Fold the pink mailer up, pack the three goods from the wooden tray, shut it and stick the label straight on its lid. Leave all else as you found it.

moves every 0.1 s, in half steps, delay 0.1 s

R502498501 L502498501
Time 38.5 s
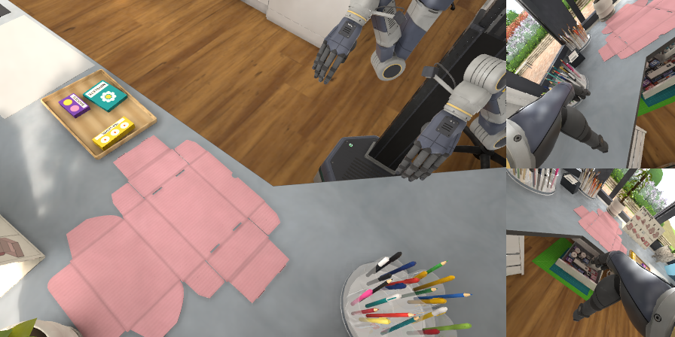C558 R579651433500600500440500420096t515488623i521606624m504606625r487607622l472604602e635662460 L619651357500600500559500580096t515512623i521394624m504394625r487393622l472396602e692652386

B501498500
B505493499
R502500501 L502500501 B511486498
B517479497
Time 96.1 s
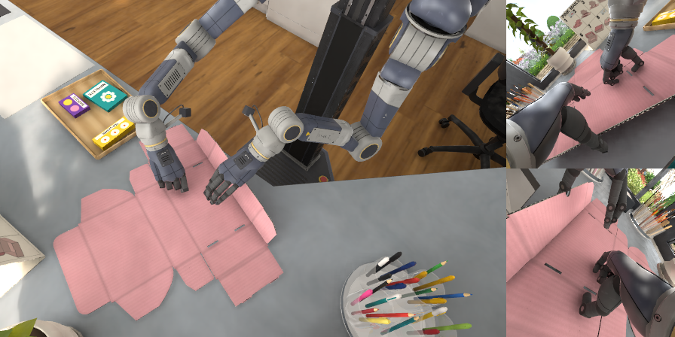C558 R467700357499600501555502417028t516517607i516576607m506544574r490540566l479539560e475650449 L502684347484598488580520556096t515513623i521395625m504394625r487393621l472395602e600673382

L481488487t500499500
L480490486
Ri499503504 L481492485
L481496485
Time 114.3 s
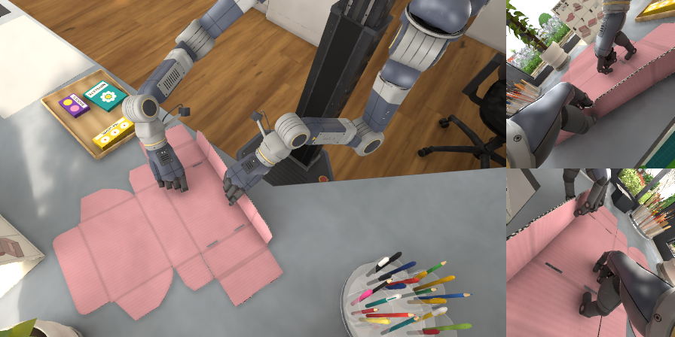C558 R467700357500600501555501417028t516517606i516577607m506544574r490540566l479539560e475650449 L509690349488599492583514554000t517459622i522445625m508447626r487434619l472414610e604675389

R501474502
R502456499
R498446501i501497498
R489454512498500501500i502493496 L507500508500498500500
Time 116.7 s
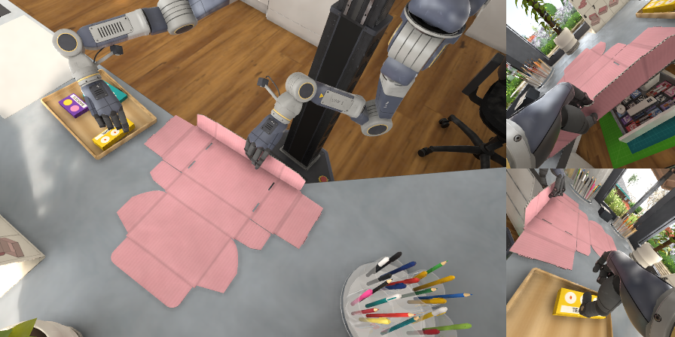C558 R425685392512598486560482422028t516517606i516577608m506544574r490540566l479539560e462637460 L523690378491599489566514574000t517458622i522444625m508447626r487434619l472414610e617674408

hold
L503500500
hold
Rt504502501i500503502m500500501
Rt527515504i500519507m500501516r500499505l500500501
Rt546535497i502539506m498526544r498507531l499500514
Rt547554483i505555490m497578544r494547553l492521539
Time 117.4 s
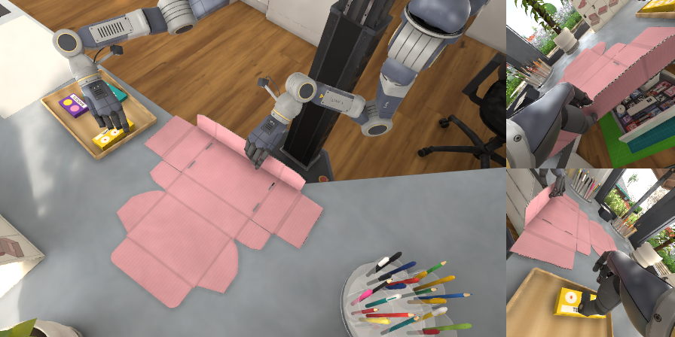C558 R425685392512598486560482422027t533524610i516589614m506543585r490539570l479539561e462637460 L523690378491599490566514574000t517458622i522444625m508447626r487434619l472414610e617674408

Rt525562469i508540487m499599515r490592534l483563537
Rt496555469i509522488m501582482r492592502l479577512
Rt486534478i506510492r500560477l487559489
Rt489514491i503506494l496524486
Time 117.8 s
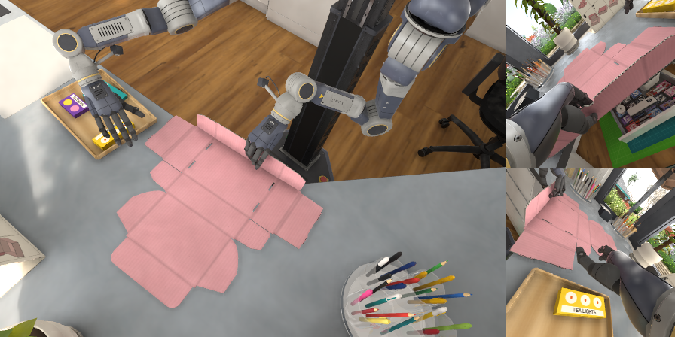C558 R425685392512598486560482422030t564600575i526640601m504650606r481638605l459613594e463637460 L523690378491599490566514574000t517458622i522444625m508447626r487434619l472414610e617674408

Rt491504500m500503496r502507492l501508493
Rt495502501r500502497l501505495 L504502502498498501500
Rm500501499l501504496 L505504503494498505500
L507506505489500509500
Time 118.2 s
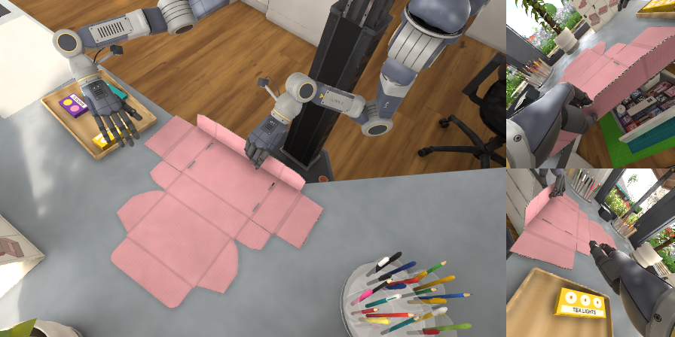C558 R425685392512598486560482422029t556604574i527643597m504653602r482645598l460622586e463637460 L523690378490599487565516574000t517458622i522444625m508447626r487434619l472414610e619673409

L508508506488500511500
L508512506485500510500e537484545
L508514506484500512500
L508514506484498512500
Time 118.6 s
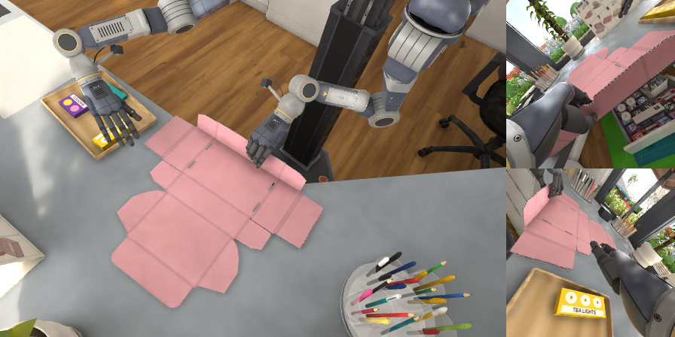C558 R425685392512598486560482422029t556604574i527643597m504654602r482645597l460623585e463637460 L524691379481595476564531571000t517457622i522444625m508446626r487434619l472414610e627670418

L508516506484498512500
L508516506487500509500
L507516505491500508500
L505516503492498507500
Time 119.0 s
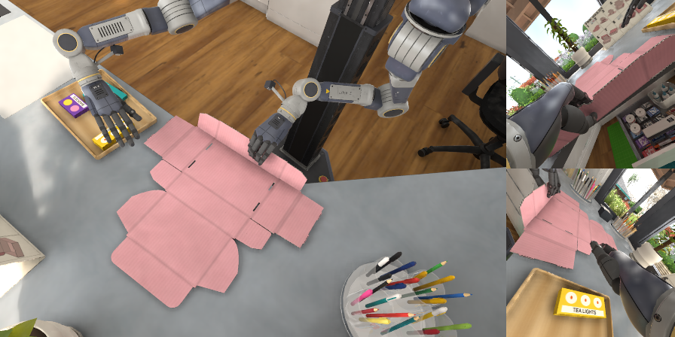C558 R425685392512598486560482422029t556604574i527643597m504654602r482645597l460623585e462637460 L524692380474591467561542567000t517456621i522443625m508446626r487434619l472414610e633667422

L505516503495498504500
R502498499 L504514502498500501500
hold
hold
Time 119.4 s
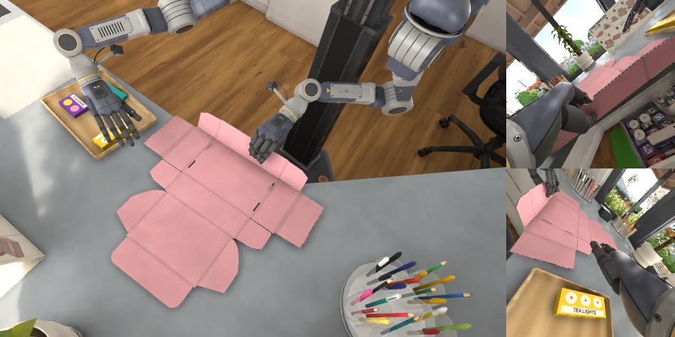C558 R425685392512598486560482422029t556604574i527643597m504654602r482645597l460623585e462637459 L525692380470588463559547565000t517456621i522443625m508446626r487434619l472414610e634666423

L502502499503498497500
L500492497
L499480496505500496500
L499468496505500496500
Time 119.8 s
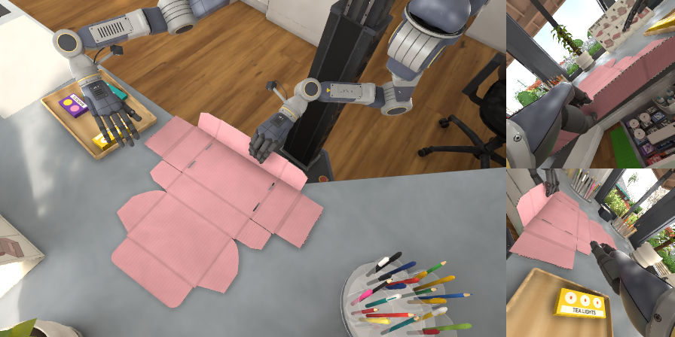C558 R425685392512598486560482422029t556604574i527643597m504654602r482645597l460623585e462637459 L524691380472589464560545566000t517457621i522443625m508446626r487434619l472414610e633667422

L500460494505500496500
L499458490506500498500
L496458493506500498500
L496458495
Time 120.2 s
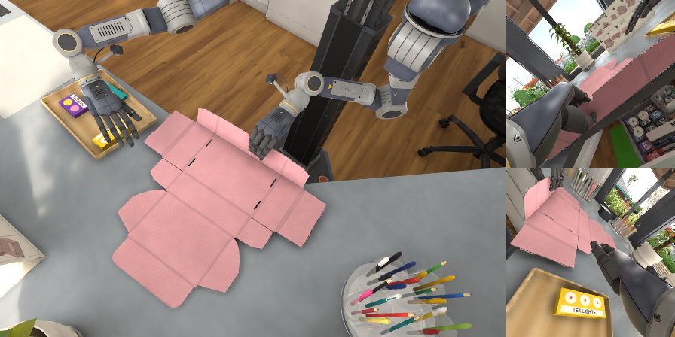C558 R425685392512598486560482422029t556604574i527643597m504654602r482645597l460623585e462637460 L524682379474591468561541568000t517456621i522443625m508446626r487434619l472414610e628670419

L497462497503500497500
L499468498505500496500
L500474497
L500480497503498500500
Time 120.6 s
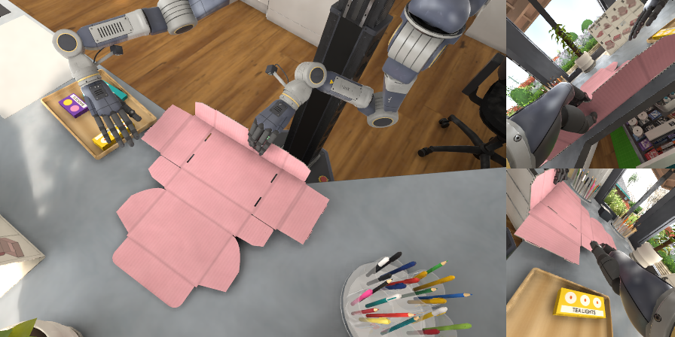C558 R425685392512598486560482422029t556604574i527643597m504654602r482645597l460623585e462637460 L522675378476593470562538569000t517456621i522443625m508446626r487434619l472414610e622673412

hold
L503496500500500500500
hold
hold
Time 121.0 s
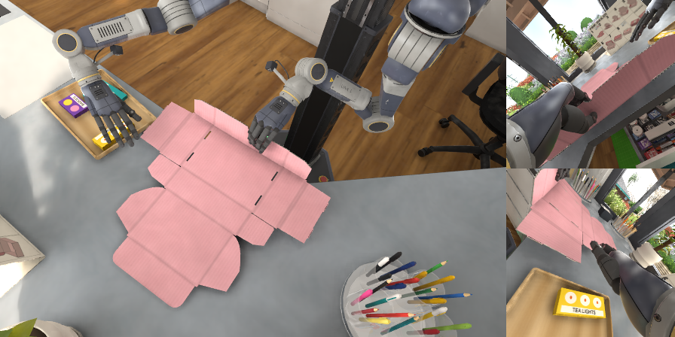C558 R425685392512598486560482422029t556604574i527643597m504654602r482645597l460623585e462637460 L522673378477593471562537569000t517456621i522443625m508446626r487434619l472414610e620673411

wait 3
L504500499
hold
hold
L503498500
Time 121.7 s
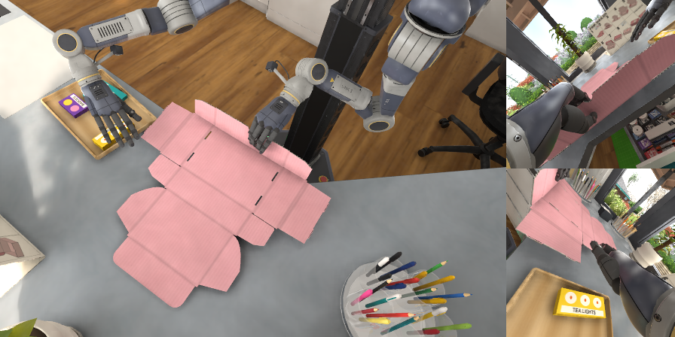C558 R425685392512598486560482422029t556604574i527643597m504654602r482645597l460623585e462637460 L523673378477593471562537569000t517456621i522443625m508446626r487434619l472414610e621673411

hold
L503498500
R506504500500504500500 L506494495502504499500
R509512498500508500500e505514514 L509488489503508497500
R509516498498510501500 L509486486503510497500
R509516498498510501500 L510484484502512499500
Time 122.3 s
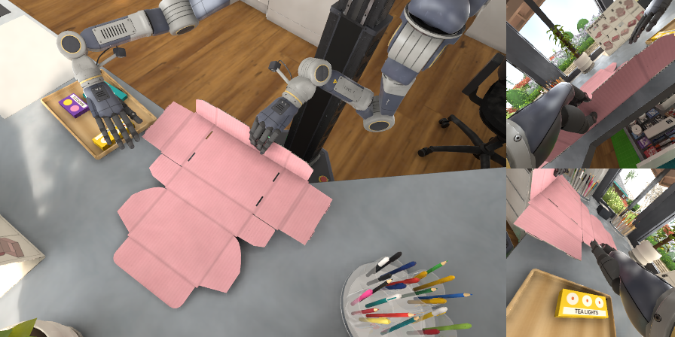C558 R426688391510598485556482419029t556604574i527643597m504654602r482645597l460623585e464640462 L524671375477594474567535566000t517456621i522442625m508446626r487434619l472414610e620673411

R507516499500510500500 L510484484503512500500
R507516499500508500500 L508486485504510499500
R509516498500508500500 L508484485503510497500
R509516498498510501500 L509484486503510497500
